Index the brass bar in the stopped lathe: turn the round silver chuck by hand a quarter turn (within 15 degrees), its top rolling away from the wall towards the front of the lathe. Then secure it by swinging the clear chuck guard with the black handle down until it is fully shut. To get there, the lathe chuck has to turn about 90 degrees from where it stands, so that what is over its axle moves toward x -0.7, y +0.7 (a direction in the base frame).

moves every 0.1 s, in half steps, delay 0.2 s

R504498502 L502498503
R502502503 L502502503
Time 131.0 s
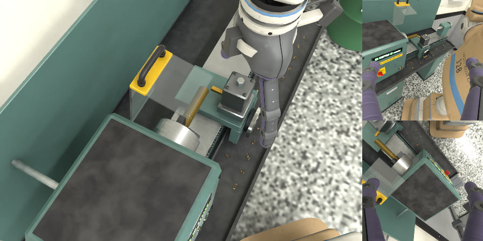C564 R524601311500600500529500404126t500426646i500574647e579546315 L563600209478539590590471534126t500575646i500426647e621601116

R502512503e497514500 L504510502e491520502
R503524500e497528502 L503522500e488536501
R504536502e497540502 L501534502e487548502
R502546503e497544490 L502546503e488554501
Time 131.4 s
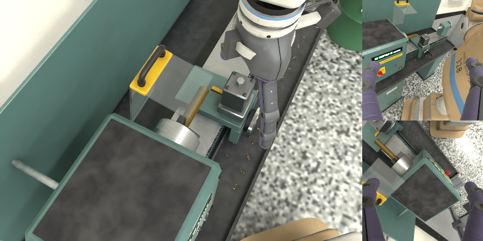C564 R524604310500600500529500404126t500426646i500574647e580549314 L563603209478539590589471534126t500575646i500426647e620605116

R502554503e495546476 L502552503e490558500
R504548502e495544484 L504546502e493552500
R504542502e496544495 L504542502e493548500
R504538502e498542507 L504536502e492546503
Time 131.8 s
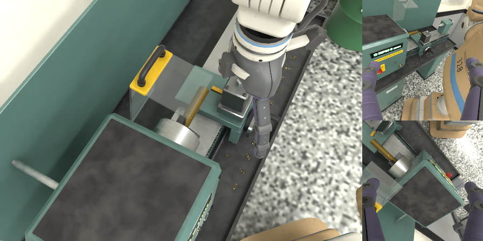C564 R524614311500600500529500404126t500426646i500574647e579558311 L563613209478539590590471534126t500575646i500426647e618616116

R502538503e496542505 L502536503e492544503
R502540503e496542501 L502538503e494546502
R502542503e496544498 L502542503e494546502
R503542500e497544500 L501540502e494546502
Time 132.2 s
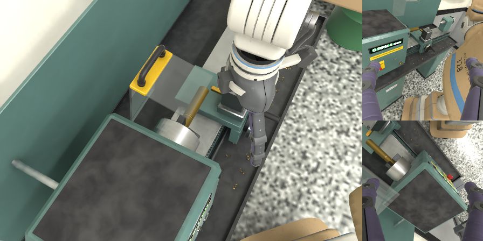C564 R524623311500600500530500404126t500426646i500574647e580566311 L563622209478539590590471534126t500575646i500426647e617626116

R503540500e498544504 L501538502e492546503
R504540502e497544502 L504540502e491548502
R504542505e497544502 L504542502e493548500
R502542503e497544502 L502540503e491548502
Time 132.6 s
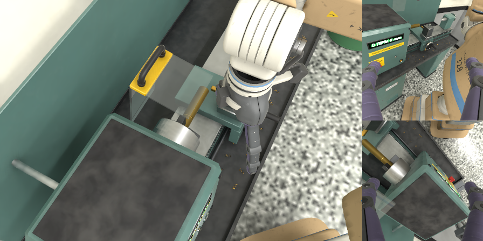C564 R524632310500600500529500404126t500426646i500574647e580575311 L563631209478539590589471534126t500575646i500426647e616635116

R503540500e497542502 L502538503e491546502
R504536502e499542508 L502536503e490546503
R502526503e499540526 L503526500e488540504
R502512503e499524521 L503512500e491524504
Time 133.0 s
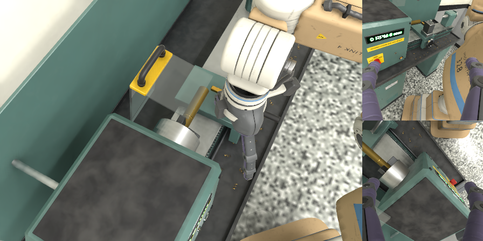C564 R524641310500600500529500404126t500426646i500574647e580584312 L563639209478539590590471534126t500575646i500426647e615645117

L502502503
hold
hold
hold
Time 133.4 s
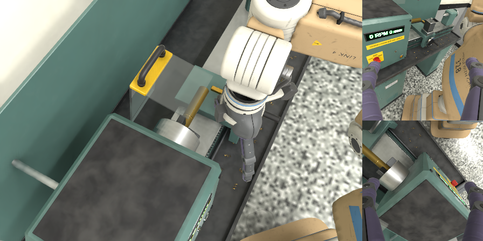C564 R524642311500600500529500404126t500426646i500574647e581587314 L563641209478539590590471534126t500575646i500426647e614648117

R504502502
R509506508494496502500
R517512515488492504500
R525518523482486506500
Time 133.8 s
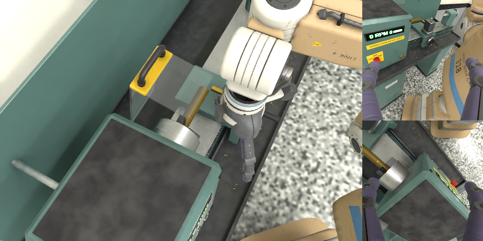C564 R524643311499600499530499405126t500426646i500574647e581587313 L563641209478539590590471534126t500575646i500426647e614648117

R530524530479482509500
R531530537476480511500e518498487
R527536542475478517500e514498499
R519542548479474521500e507498510
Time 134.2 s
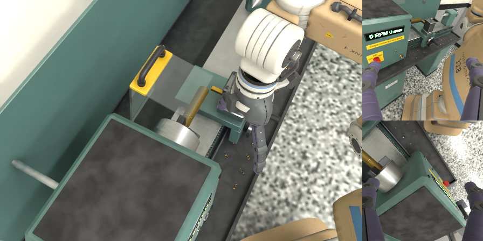C564 R529648316495598483542487410126t500426646i500574647e585587308 L563641209478539590590471534126t500575646i500426647e614648117

R510546550484474525500e494500512
R500548550488474527500
R490550550493474528500
R481552547497474530500
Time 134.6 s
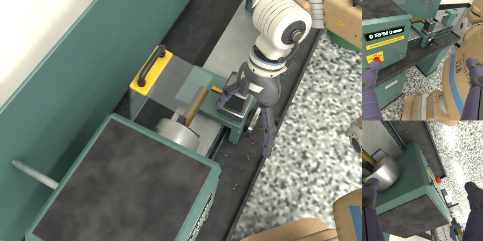C564 R531658325483593467560483421126t500426646i500574647e584586311 L563641209478539590590471534126t500575646i500426647e614648117

R474552545500474530500
R467552540501476532500
R461552535503476530500
R456552528506476531500
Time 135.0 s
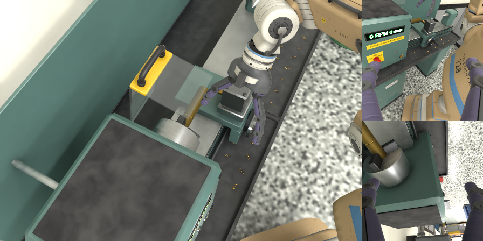C564 R525669334470587461575496435126t500426646i500574647e575589319 L563641209478539590590471534126t500575646i500426647e614648117

R453552524506476531500
R457548516505478529500
R462540509504482525500
R470528503505486519500
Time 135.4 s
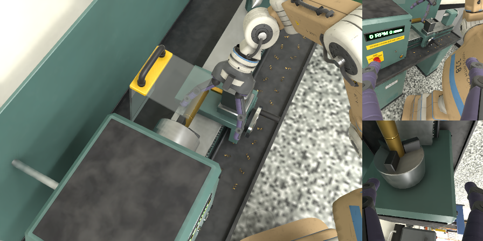C564 R515680340460581457584514448126t500426646i500574647e565595329 L563641209478539590589471534126t500575646i500426647e614648117

R477518500502490513500
R489508498
R499500498501500504500
hold
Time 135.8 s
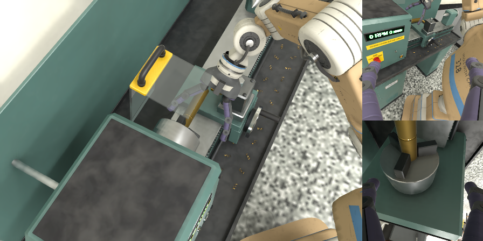C564 R509685340456578455586523455126t500426646i500574647e560598333 L563641209478539590590471534126t500575646i500426647e614648117

hold
hold
hold
hold
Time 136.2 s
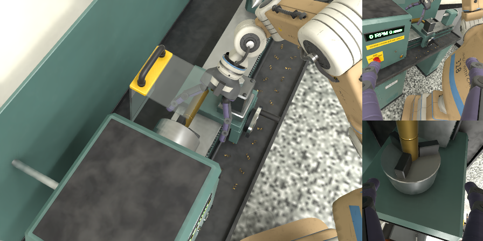C564 R509685340455577456586524455126t500426646i500574647e560598333 L563641209478539590590471534126t500575646i500426647e614648117

R504496499
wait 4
Rt500495498i500505498
Rt500486492i500514493
Rt500478485i500523486
Rt500478483i500524484
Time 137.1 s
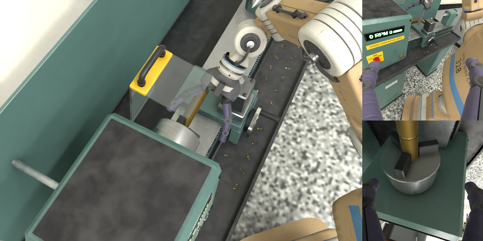C564 R509685340455577456586524455126t500423645i500576646e561598333 L563641209478539590590471534126t500575646i500426647e614648117

Rt500485487
hold
hold
hold
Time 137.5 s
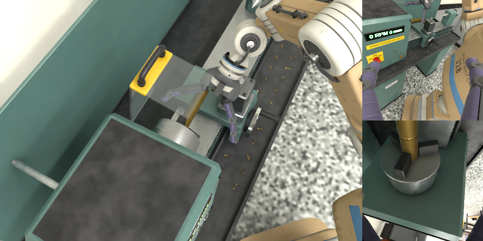C564 R509685340455577456586524455126t500399628i500600631e561598333 L563641209478539590590471534126t500575646i500426647e614648117

R494506495499500498500t500506505i500494503e495504506
R483518491498500497500t500502502i500497502
R472528489498500497500t500509506i500486509
R468532487498500494500t500508507i500491505
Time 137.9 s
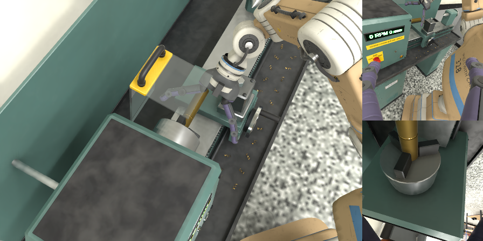C564 R508687339456578455586523455126t500402629i500598632e559599334 L563641209478539590590471534126t500575646i500426647e614648117

R465534484498500494500t500513510i500489507
R465536484496500495500t500510508i500492505
R468534487498500497500t500505504
R473528488498500497500t500504503i500495503
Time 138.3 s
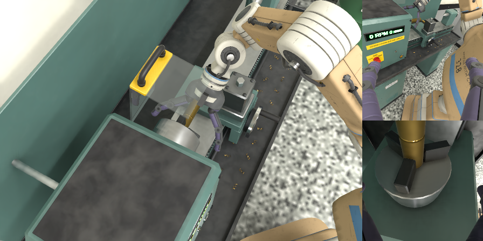C564 R500695336460578453587518455126t500413638i500587639e552605335 L563641209478539590589471534126t500575646i500426647e614648117

R480520490t500504503i500496503
R485516494499502498500t500508503i500488505
R492506496t500502501i500498501
R499500498t500509503i500487505
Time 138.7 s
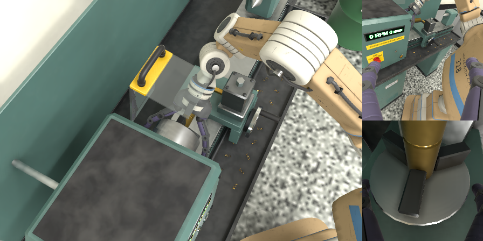C564 R495700334461579452588515454126t500419642i500581643e548610335 L563641209478539590590471534126t500575646i500426647e614648117

Rt500496498i500503499
Rt500501501i500499501
Rt500500501i500492501
Rt500506504i500491502
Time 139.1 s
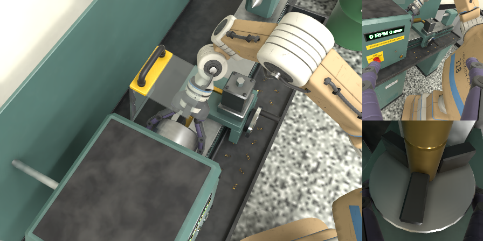C564 R494701333461579452587515454126t500420643i500576645e548610335 L563641209478539590590471534126t500575646i500426647e614648117

Rt500507503i500494502
Rt500506501i500494500
hold
R504498499501500502500t500504500i500498500
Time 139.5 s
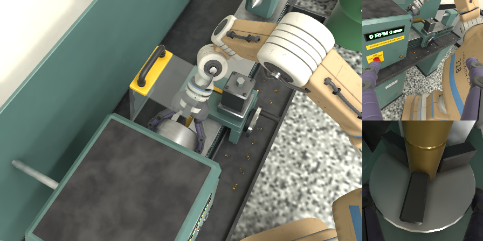C564 R494701333461579452587515454123t500428646i500568647e548610335 L563641209478539590590471534126t500575646i500426647e614648117

R504498499506500508500t500504500i500501500
R504496499509500516500
R506496498513500523500t500511503i500478503
R508498497516500531500t500524504i500458501
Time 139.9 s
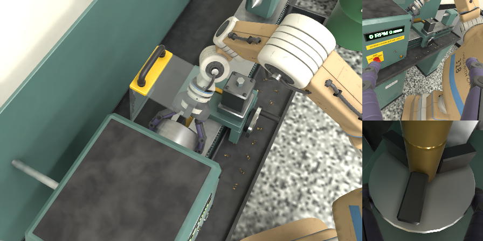C564 R494701333457578455586522455120t500431646i500568646e548609333 L563641209478539590590471534126t500575646i500426647e614648117

R508500497518500534500t500536503i500443496 L504498499
R506500498519500535500i500445496
R506500498518500534500t500537502
R506500498518500534500i500445496
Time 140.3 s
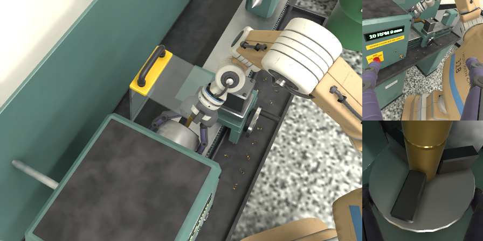C564 R495701333439571464578546459115t500433646i500565646e548607330 L563641209478539590590471534126t500575646i500426647e614648117

R506500498518498534500t500536502
R506500498517498535500e498522554
R506502498517498535500e507524578
R506502498517500532500e516534593
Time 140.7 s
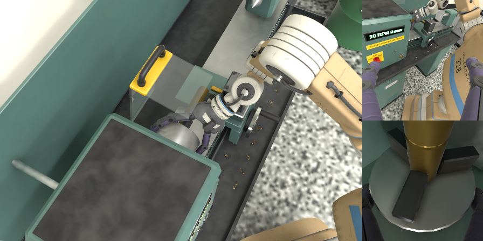C564 R495701333423558472564569466115t500433646i500565646e548610337 L563641209478539590590471534126t500575646i500426647e614648117

R506500498516500531500e524546605
R504500499515500529500e529560611
R503500498515498526500e538574609
R503500498514500525500e547588605
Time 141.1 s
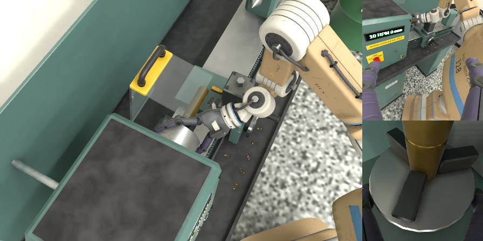C564 R495701333412543478548584475115t500433646i500565646e553619358 L563641209478539590590471534126t500575646i500426647e614648117

R504500499512500526500e550602595
R504500499512498526500e555610582
R504500499514498525500e563614570
R504500499514500525500
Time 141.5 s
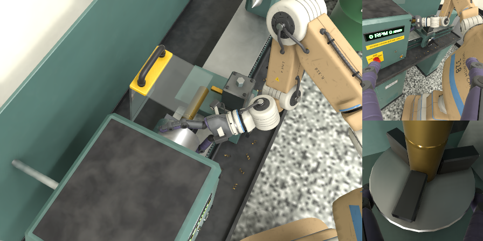C564 R495702333406529481532593483115t500433646i500565646e563639378 L563641209478539590590471534126t500575646i500426647e614648117

R503500498515502529500
R503500498516504531500
R503500498517512529500e571656501
R502500496517518529500
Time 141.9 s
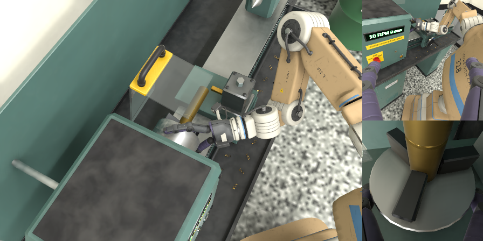C564 R495702333402513485514599493115t500433647i500565646e577665387 L563641210478539590590471534126t500575646i500426647e614648117

R504500495516522531500t500535502i500443495
R504502495515522529500
R502500496511518524500
R502500496507514520500
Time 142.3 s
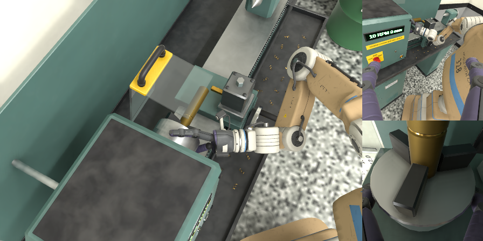C564 R495702333400493500493600504115t500434647i500566646e588696379 L563641209478539590590471534126t500575646i500426647e614648117

R502498496506508511500
hold
R503496498501500502500
hold
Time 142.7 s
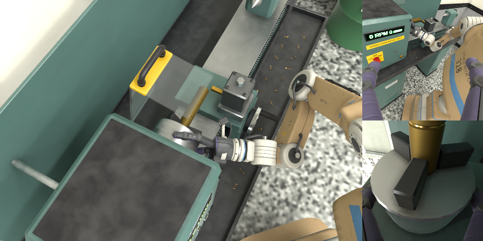C564 R495702333401485506485599508115t500434647i500566646e590704373 L563641209478539590590471534126t500575646i500426647e614648117

hold
Rt500526503i500456500
Rt500509502i500485503
Rt500499500i500501500
Rt500497500i500503500
Rt500495500i500504500
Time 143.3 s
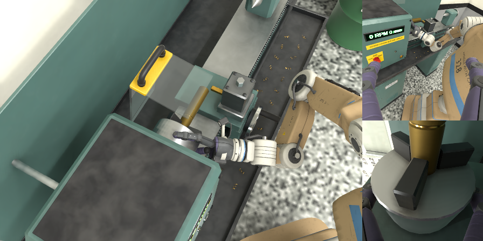C564 R495702333401485506485599508118t500433646i500567646e590704373 L563641209478539590590471534126t500575646i500426647e614648117

Rt500485495i500515496
Rt500481491i500522490
Rt500482490i500517491
Ri500509494
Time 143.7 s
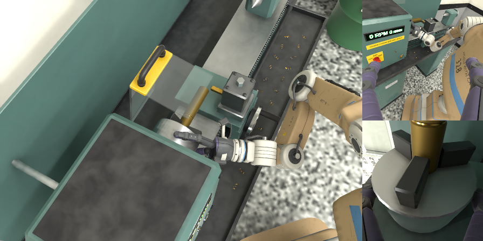C564 R496702332401484506485599508126t500419643i500581643e590704373 L563641209478539590590471534126t500575646i500426647e614648117

Rt500496497i500502498
Rt500501500
hold
R503498500500498500500t500501500
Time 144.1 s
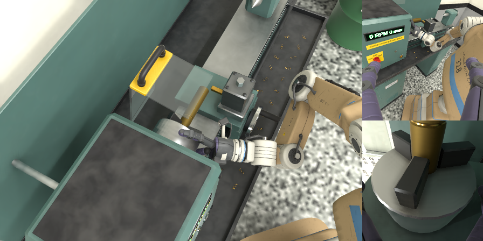C564 R496702332401484506485599508126t500410636i500589637e590704373 L563641209478539590590471534126t500575646i500426647e614648117

R503498498498494494500
R502500496496488488500
R502498493491482482500
R504494492487478477500
R508488494487474472500
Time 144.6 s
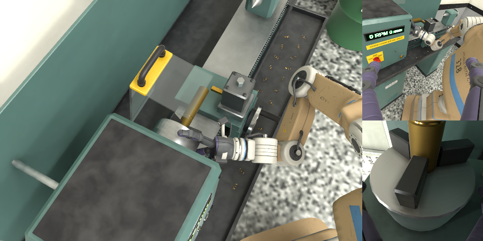C564 R495703332400490500490599505126t500410636i500589637e588697378 L563641209478539590590471534126t500575646i500426647e614648117

R511484492485470471500
R512478493483472471500
R512474496481476472500e417304483
R514468495482478473500e432324454
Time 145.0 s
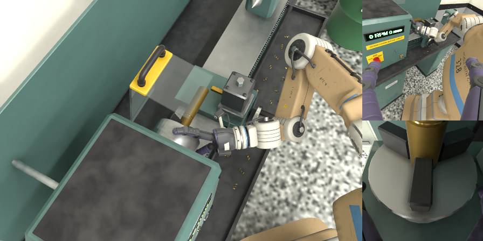C564 R497701330402508481510599495126t500410636i500589637e576663386 L563641210478539590590471534126t500575646i500426647e614648117

R518460497482480473500e453336438
R521456494481480472500e470350425
R524450495480480470500e486364415
R528444491480480467500
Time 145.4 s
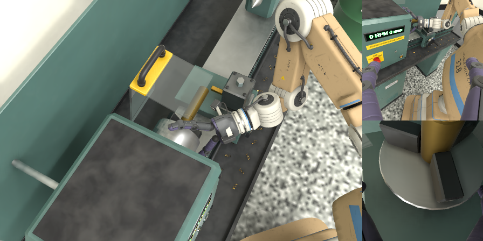C564 R500695329410524463531594485126t500410636i500589637e565628375 L563641209478539590590471534126t500575646i500426647e614648117

R535438486479480463500t500503502i500498502
R537438479481482462500t500504503i500491505
R538436471484484459500i500496503
R538436461487486457500t500503503i500495504
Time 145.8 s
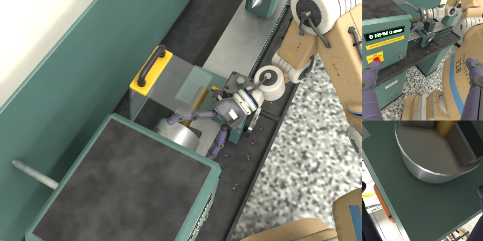C564 R506685326424538447555580478126t500412637i500588638e568604356 L563641209478539590590471534126t500575646i500426647e614648117

R536438452490488454500t500508506i500492506
R532440440498490454500t500511507i500488506
R526440432502492453500t500512506i500486505
R517440429507496457500t500511502i500486502
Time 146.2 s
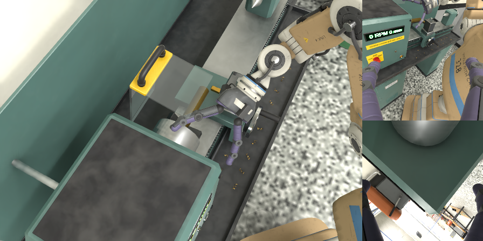C564 R514672317443554438579557478126t500418642i500581643e576590333 L563641209478539590590471534126t500575646i500426647e614648117

R506438435511500462500t500507501i500486501
R492432446517506467500t500504500i500488500
R480424460523510475500t500503500i500489500
R469410486528516484500t500509500i500489500
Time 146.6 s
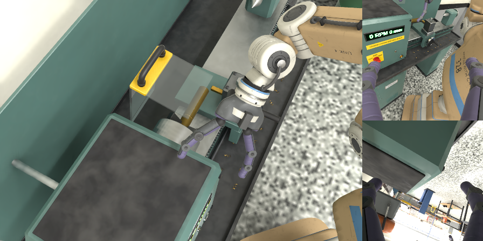C564 R517661303464573442593533483115t500431646i500563647e583587312 L563641209478539590590471534126t500575646i500426647e614648117

R460400513531524491500t500510500i500488500
R454398542530528500500t500510500i500488500
R453404561529528505500t500508500i500489500
R457414578527526509500t500508500i500488500
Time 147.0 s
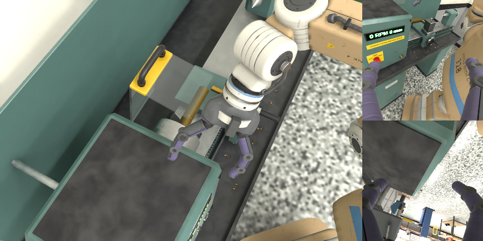C564 R510642302466587465593527476093t500440647i500550647e586586309 L563641209478539590590471534126t500575646i500426647e614648117

R458420590526526511500t500508500i500488500
R464430598524524512500t500509500i500489500
R468440600521522511500t500509500i500495500
R476452594517520509500t500509500i500496500
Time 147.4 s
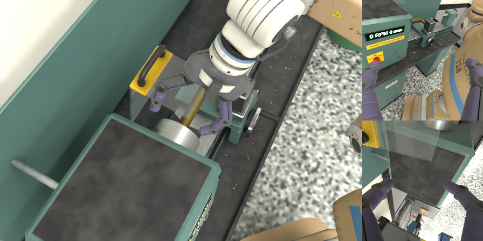C564 R500625319457590490586538466070t500450647i500536647e582587316 L563641209478539590590471534126t500575646i500426647e614648117

R484466578512516506500t500509500
R492478562511512504500t500511500
R494486542507508502500t500505499i500491498
R498492524t500513497i500478494
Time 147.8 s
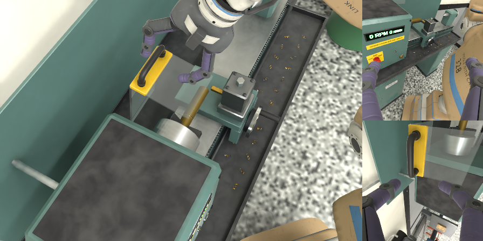C564 R495616337452587506579546460054t500461647i500532647e578588323 L563641209478539590590471534126t500575646i500426647e614648117

R502496509503502500500t500504499i500496499
Rt500501500i500507501
Ri500513503
Rt500498501
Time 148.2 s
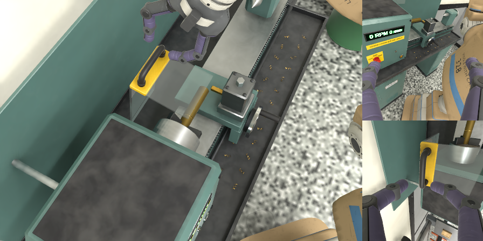C564 R494614341451587510578548459031t500471645i500519644e577588324 L563641209478539590590471534126t500575646i500426647e614648117

R501500502t500503501i500500501
R495512504t500503500i500494499
R490524503t500504500i500496500
R485530504t500505500i500495500
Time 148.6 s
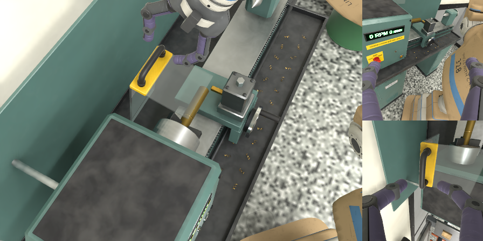C564 R494615341451587510578548459043t500470646i500529647e576589323 L563641209478539590590471534126t500575646i500426647e614648117

R485530504i500496500
R488526504t500505500i500496500
R492518503t500502500
R498508504t500506498i500491498
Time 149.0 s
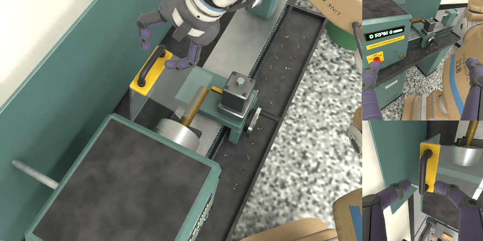C564 R490621342451587510578548460032t500475646i500524646e574589319 L563641209478539590590471534126t500575646i500426647e614648117

Rt500503499i500496499
Rt500508498i500490497
R503498500t500500501i500500501
Rt500503500i500494499
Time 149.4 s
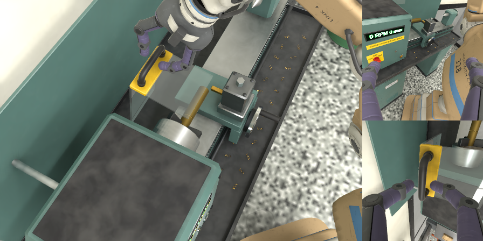C564 R489623342451587510578548459021t500480645i500517645e573590319 L563641209478539590590471534126t500575646i500426647e614648117

Rt500502501i500500502
Rt500503501i500498502
Rt500503501i500499502
Rt500504501i500496501
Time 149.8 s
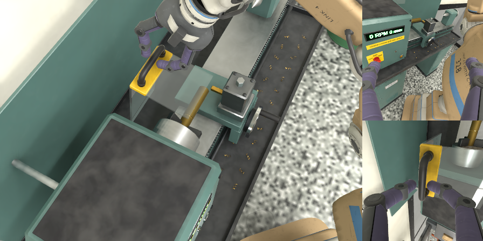C564 R489623342451587510578548459013t500484645i500514645e573590318 L563641209478539590590471534126t500575646i500426647e614648117

Rt500505500i500494500
Rt500505500i500494500
R504500499498500501500t500503499i500496498
R515504493493498498500t500508496i500489494
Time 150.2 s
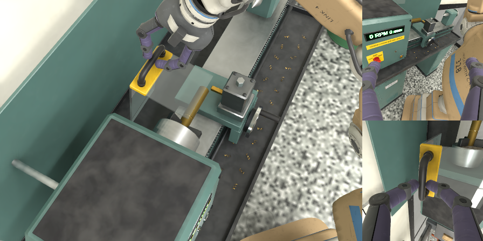C564 R489623342451587510578548459008t500487647i500512647e573590318 L563641209478539590590471534126t500575646i500426647e614648117

R529508488488496494500t500513494i500483491
R544514482481494492500t500515493i500482491
R556524478477492490500i500484492
R567536472472492489500i500485493
